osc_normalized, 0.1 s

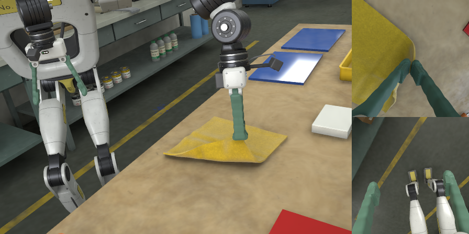R 428 71 963, 0 0 -100, 0 -100 0, 124. L 742 510 904, 25 -5 -97, 90 -35 25, 2. Camera 1435 287 1349, -88 10 -47, 18 98 -13

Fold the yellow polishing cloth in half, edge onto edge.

[0.000, 0.000, 0.000, 0.000, 0.000, 0.000, -1.00, 0.075, -0.039, -0.060, -0.002, -0.040, -0.006, 0.99]
